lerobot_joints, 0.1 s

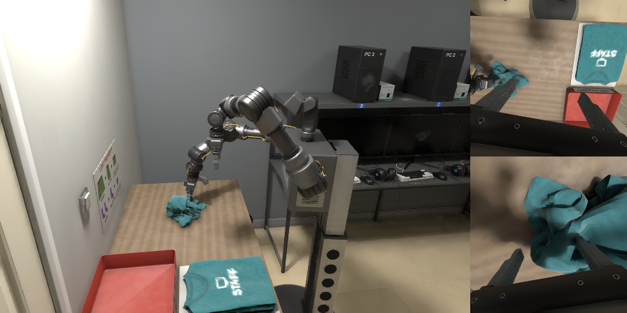R joints 91 24 -123 69 -53 4 139, 654 -279 62, 17 0 -98, 0 100 0, 93. L joints 146 4 -120 100 -54 50 -173, 456 47 449, 0 0 -100, 0 100 0, 110. Torso joints 780. Base. Camera 332 1342 1025, 3 -92 -39, -100 -4 2
{"right_j1.pos": 90.7, "right_j2.pos": 23.8, "right_j3.pos": -123.0, "right_j4.pos": 69.2, "right_j5.pos": -52.6, "right_j6.pos": 4.1, "right_j7.pos": 139.5, "right_grip.pos": 85, "left_j1.pos": 145.5, "left_j2.pos": 3.7, "left_j3.pos": -119.7, "left_j4.pos": 99.8, "left_j5.pos": -54.5, "left_j6.pos": 50.4, "left_j7.pos": -172.5, "left_grip.pos": 100, "t1.pos": 779.6, "forward.pos": 0.0, "left.pos": 0.0, "turn_left.pos": 0.0}

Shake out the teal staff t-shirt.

{"right_j1.pos": 89.5, "right_j2.pos": 23.4, "right_j3.pos": -123.0, "right_j4.pos": 68.2, "right_j5.pos": -51.8, "right_j6.pos": 3.5, "right_j7.pos": 139.1, "right_grip.pos": 85, "left_j1.pos": 145.5, "left_j2.pos": 3.7, "left_j3.pos": -119.8, "left_j4.pos": 99.7, "left_j5.pos": -54.5, "left_j6.pos": 50.4, "left_j7.pos": -172.5, "left_grip.pos": 100, "t1.pos": 779.5, "forward.pos": 0.0, "left.pos": 0.0, "turn_left.pos": 0.0}
